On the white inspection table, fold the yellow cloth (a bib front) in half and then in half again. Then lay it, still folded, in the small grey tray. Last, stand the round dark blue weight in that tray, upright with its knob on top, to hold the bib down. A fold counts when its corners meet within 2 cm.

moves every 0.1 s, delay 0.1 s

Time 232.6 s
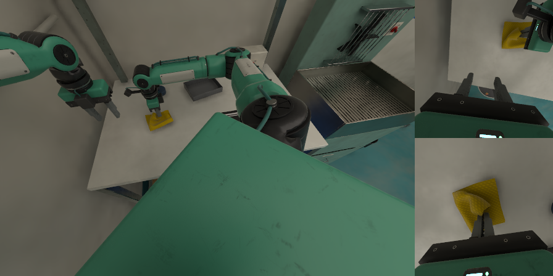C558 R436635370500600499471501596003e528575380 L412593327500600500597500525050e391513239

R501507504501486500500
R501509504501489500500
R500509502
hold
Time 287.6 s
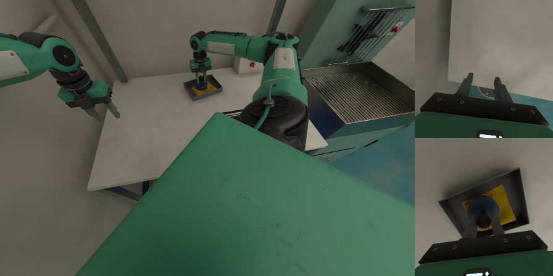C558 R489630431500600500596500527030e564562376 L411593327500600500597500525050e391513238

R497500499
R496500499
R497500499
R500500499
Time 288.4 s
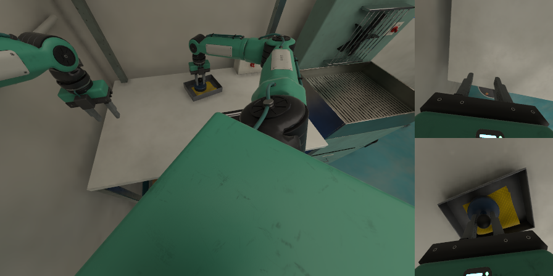C558 R488634431500600500596500527030e562564376 L411593327500600500597500525050e391513238

R500496498
hold
R500496499
hold
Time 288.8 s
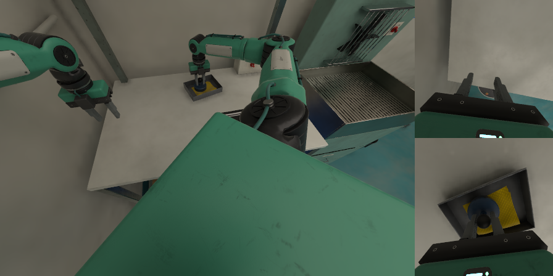C558 R488633431500600500596500527030e562564376 L411593327500600500597500525050e391513238

R501496498
hold
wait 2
R501500498500500500535
hold
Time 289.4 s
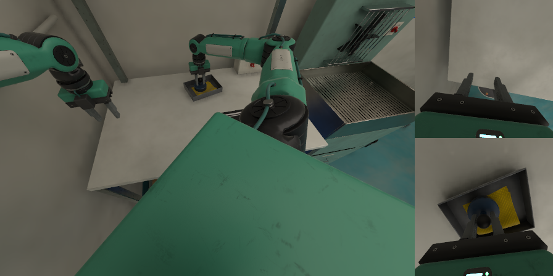C558 R488633431500600500596500527030e562564376 L411593327500600500597500525050e391513238

hold
hold
R500497499
R500486499
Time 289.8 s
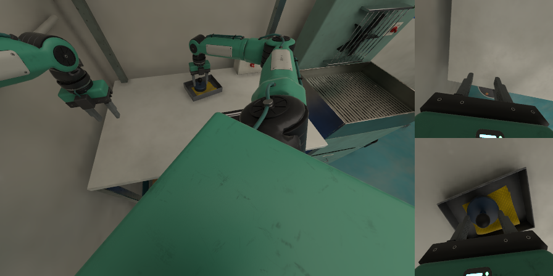C558 R488634431500600500596500527065e562564377 L411593327500600500597500525050e391513239

R500473498500500500504
R501462496
R501456493500500500514
R503454487
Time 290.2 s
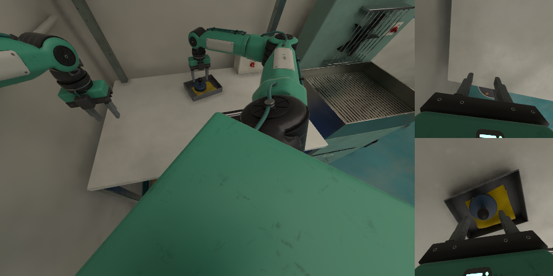C558 R488624431500600500596500527069e563562376 L411593327500600500597500525050e391513239

R505456481500500500516
R507458477
R507460475500500500511
R506465477
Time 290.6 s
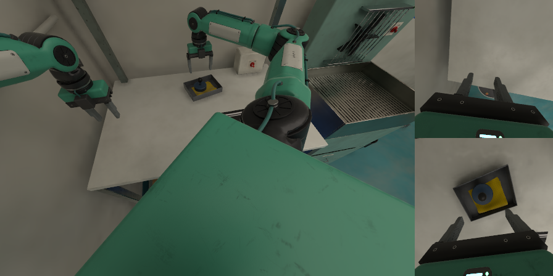C558 R490606424500600500596500527099e569557375 L411593327500600500597500525050e391513239

R505472482
R503485489
R501494495
hold
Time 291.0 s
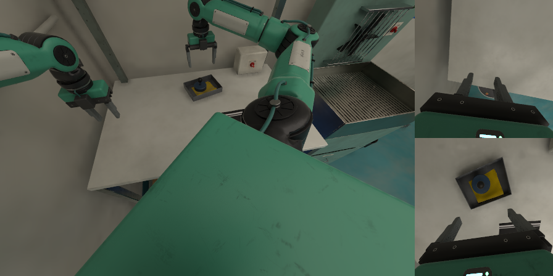C558 R492595417500600500596500527110e572555373 L411593327500600500597500525050e391513239

hold
hold
hold
hold
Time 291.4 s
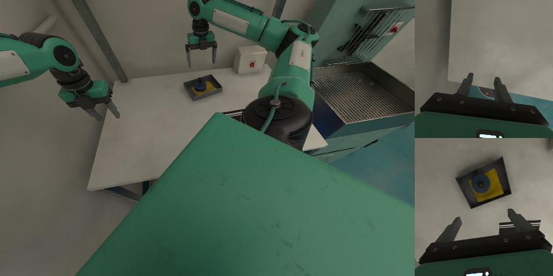C558 R492595417500600500596500527110e572555373 L411593327500600500597500525050e391513239

R500499499
hold
hold
hold
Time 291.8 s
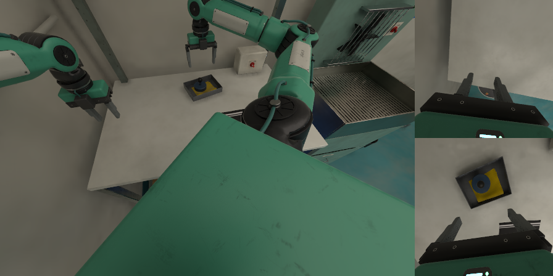C558 R492595417500600500596500527110e572555373 L411593327500600500597500525050e391513239

hold
hold
hold
hold
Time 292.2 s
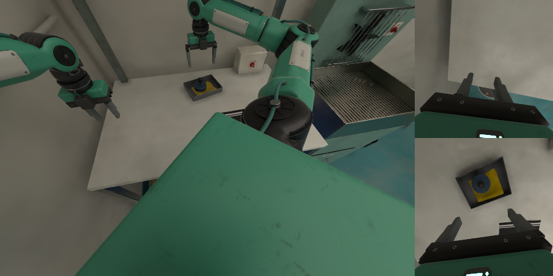C558 R492595417500600500596500527110e572555373 L411593327500600500597500525050e391513239

done
